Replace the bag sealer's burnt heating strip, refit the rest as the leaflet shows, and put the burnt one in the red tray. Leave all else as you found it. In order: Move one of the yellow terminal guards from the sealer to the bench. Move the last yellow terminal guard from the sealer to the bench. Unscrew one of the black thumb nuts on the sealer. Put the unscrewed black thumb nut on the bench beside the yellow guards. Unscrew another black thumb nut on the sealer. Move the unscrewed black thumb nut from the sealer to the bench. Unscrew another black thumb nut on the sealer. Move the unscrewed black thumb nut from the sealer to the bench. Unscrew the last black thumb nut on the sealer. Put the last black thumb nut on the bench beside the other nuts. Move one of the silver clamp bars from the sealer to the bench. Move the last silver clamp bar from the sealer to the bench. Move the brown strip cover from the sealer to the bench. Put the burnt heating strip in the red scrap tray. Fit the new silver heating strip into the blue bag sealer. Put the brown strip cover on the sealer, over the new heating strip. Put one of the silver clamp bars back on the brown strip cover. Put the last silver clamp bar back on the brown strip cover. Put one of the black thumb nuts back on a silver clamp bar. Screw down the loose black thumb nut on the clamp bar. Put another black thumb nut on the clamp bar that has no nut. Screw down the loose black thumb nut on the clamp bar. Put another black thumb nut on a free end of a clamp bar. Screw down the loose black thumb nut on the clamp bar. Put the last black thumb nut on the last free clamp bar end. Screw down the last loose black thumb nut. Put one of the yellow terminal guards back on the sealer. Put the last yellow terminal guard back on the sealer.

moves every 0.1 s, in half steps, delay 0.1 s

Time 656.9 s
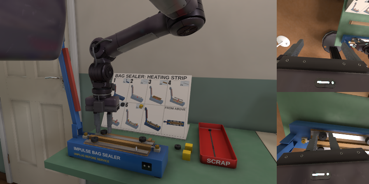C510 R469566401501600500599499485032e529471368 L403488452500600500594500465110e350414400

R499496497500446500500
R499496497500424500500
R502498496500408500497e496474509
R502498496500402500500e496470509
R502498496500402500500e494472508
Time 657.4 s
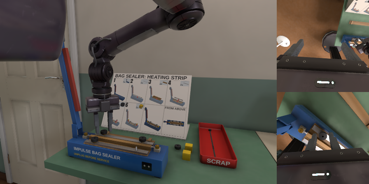C510 R469566401501600500587499549035e528467370 L403489452500600500594500465110e350414400

R501500498500402500507e491474509
R499500497500402500500e491474509
R499498497502402501500e492474507
R501498498500402500500e489472508 Le506500505
R501498498500400500500e486470511
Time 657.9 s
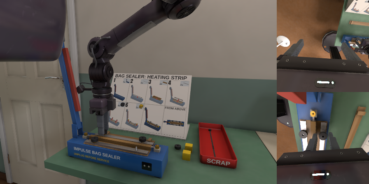C510 R468566401500600501520499598032e526460372 L403489452500600500594500465110e350414400

R502500496500400500500e487472509
R502500496500402500500e485472508
R501498498500402500500e482470509
R502498496500400500500e480472508
R501498498500400500500e478470509
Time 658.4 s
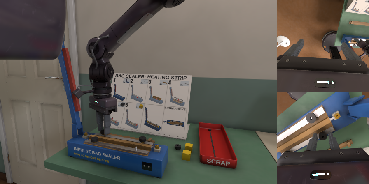C510 R468566401500600500424500565032e522451374 L403488452500600500594500465110e350414401

R502500496499402502500e479472507
R501498498501402503500e487484503
R500498496500402500500e492494503
R501498498500402500500e497502501
R503500499500402500500e497502501
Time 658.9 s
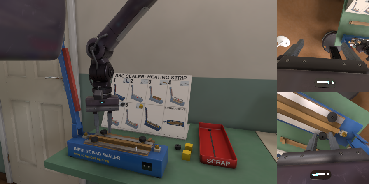C510 R468566400500600499401499485032e517445376 L403488452500600500594500465110e350414401

R502500496500406500500e499502502
R499498497502420501500e499500502
R501500498502440501500e503508499
R501498498500468500500e505510498
hold
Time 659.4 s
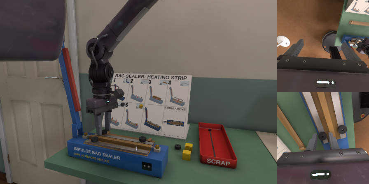C510 R468566400500600499442500418032e517446376 L403489452500600500594500465110e350414401

hold
R502500496500500500500
hold
R501500498
R501504498
R502506496
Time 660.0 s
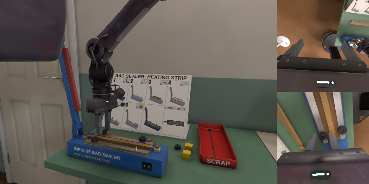C510 R468566401500600499446499416032e518446376 L403488452500600500594500465110e350414400

hold
hold
R502498496500500500496
hold
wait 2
R501500498500500500496
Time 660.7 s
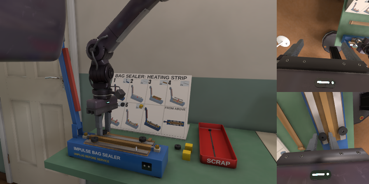C510 R468567400500600499446499416028e518447376 L403488452500600500594500465110e350414400

hold
R499498497502500501496
hold
R499498497500500500500
R499498497500500500506
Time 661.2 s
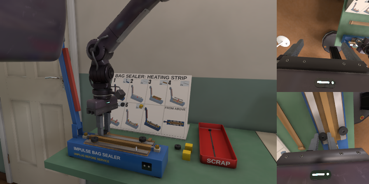C510 R468567401500600499445499416023e518447376 L404488452500600500594500465110e350414400

hold
hold
R499498497500526500500
R499498497500554500500
R500500496500576500500
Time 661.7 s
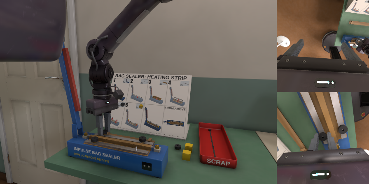C510 R468567401500600499434500425023e518448376 L403488452500600500594500465110e350414400

R500500496502592501500
R499500497502598501500
R499500497499600502500e517530493
R499500497499600502500
R501500498500600500500
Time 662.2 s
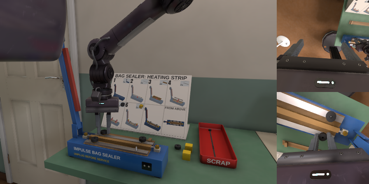C510 R468567401499600499400499503023e524456374 L404488452500600500594500465110e350414400

R501500498500600500500
R501500498500598500500
R501500498500598500500e509526491
R502500496500600500500e506524492
R502500496500600500500e506526492
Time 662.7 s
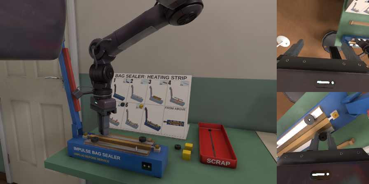C510 R468567401499600500438500578023e527464371 L403488452500600500594500465110e350414401

R502498496500598500500e506526492
R502498496500598500500e504526491
R502498496500600500500e501520494
R502498496500598500500e497504501
R502498496501598498500e497504501
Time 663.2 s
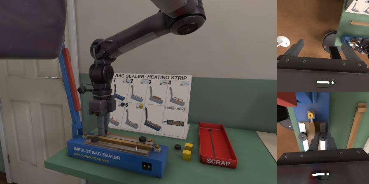C510 R468567401499600501538500593023e529470368 L403488452500600500594500465110e349414401

R503498495500600500500e496498503
R503498495500600500500e498498504
R503498495500598500500e496496504
R503498495500594500500e496500503
R501498494498580499500e498508499
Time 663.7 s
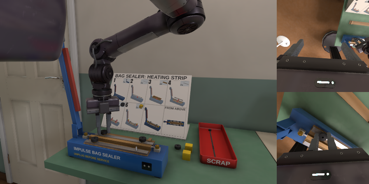C510 R468567401501600501597499523023e529470369 L403488452500600500594500465110e350414400

R501498494500564500500e499514497
R501498494500536500500
hold
hold
hold
R502498496500500500500
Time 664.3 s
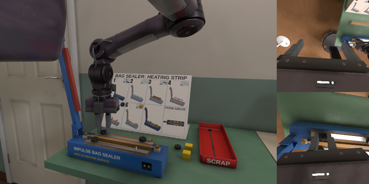C510 R469567401501600501599499483023e529472368 L403488452500600500594500465110e350414400

hold
hold
hold
R501498498500500500500
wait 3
R502498496500500500515
R502498496500500500509
hold
hold
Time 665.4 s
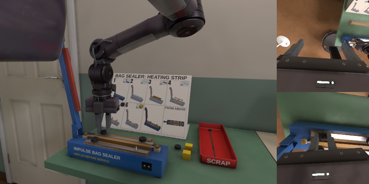C510 R469567401501600501599499483025e529472368 L403488452500600500594500465110e350414400

R501500498500492500500
R499498497500470500500
R500498496500446500500
R500498496500422500500
R502498496500408500500e496474509
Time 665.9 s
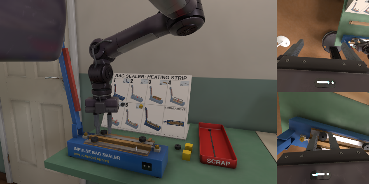C510 R469567401501600501600499506032e529471369 L403488452500600500594500465110e350414400

R502498496500402500500e493470510
R501498498500402500500e493472510
R499498497500402500500e491474509
R501498498500400500500e491472509
R501498498500400500500
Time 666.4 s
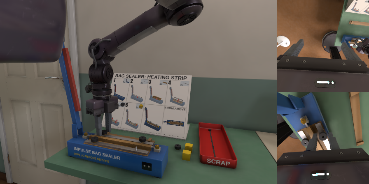C510 R468567401500600501555499584032e527464371 L403488452500600500594500465110e350414400

R502500496500402500500
R501498498500402500500
R502498496500400500500e484468510
R502498496500402500500e484466510
R502498496500402500500e482470509
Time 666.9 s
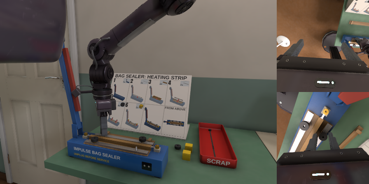C510 R468567401500600500463499593032e524455373 L404488452500600500594500465110e350414400

R501500498500400500500e480470508
R499498497500400500500e479470507
R501496498500402500500e479470507
R502498496500402500500e489488504
R502500496499402502500e497500501
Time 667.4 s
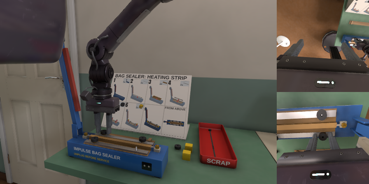C510 R468567401500600500403500523032e518447376 L403488452500600500594500465110e350414400

R502500496499402502500e499500502
R503498499502400501500e499502502
R501500498502404501500e495500502
R502498496500420500500e500504500
R501496498500440500500e503508499
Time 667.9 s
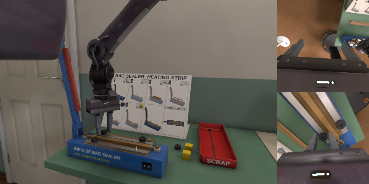C510 R468567400500600499425499434032e517446376 L403489452500600500594500465110e350414401

R501498498500468500500
hold
hold
hold
R501500498
R500500500500500500496
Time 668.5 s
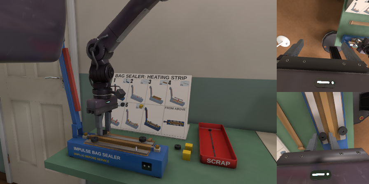C510 R468567400500600499446499416032e518447376 L403488452500600500594500465110e350414400

hold
hold
R500500496502500501496
hold
R502500496500500500496
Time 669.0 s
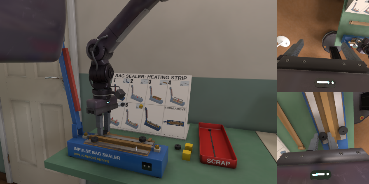C510 R468567401500600499446499416025e518447376 L403488452500600500594500465110e350414400

hold
hold
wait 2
R501500498500526500500
R501498498500554500500
R501498498500576500500
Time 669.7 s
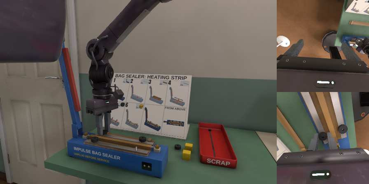C510 R468567401500600499439499420024e518448376 L403488452500600500594500465110e350414400

R499498497500592500500
R499498497500598500500
R499498497500598500500
R499498497502598501500e515528492
R501498498502600501500e512524493
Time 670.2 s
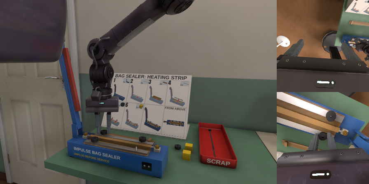C510 R468567401500600499400500503024e524456374 L404488452500600500594500465110e350414400

R501498498500600500500 Le507496504
R499498497500598500500
R499500497500598500500
R499498497500600500500
R501498498502600501500
